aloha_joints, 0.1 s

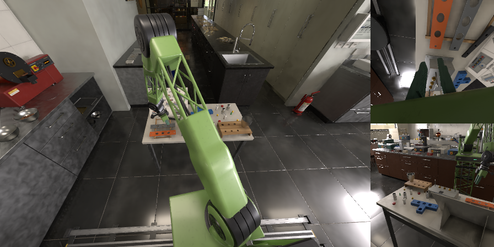R joints -20 47 114 -37 25 -52, 765 186 182, 7 -25 -97, 96 28 0, 25. Torso joints 816. Base. Camera 19 179 938, 68 -13 -72, -19 -98 0
[-0.342, 0.816, 1.988, -0.653, 0.436, -0.900, 0.24, 0.816, 0.000, 0.000, 0.000]

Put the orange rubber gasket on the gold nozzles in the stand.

[-0.342, 0.836, 1.967, -0.602, 0.433, -0.914, 0.62, 0.815, 0.000, 0.000, 0.000]
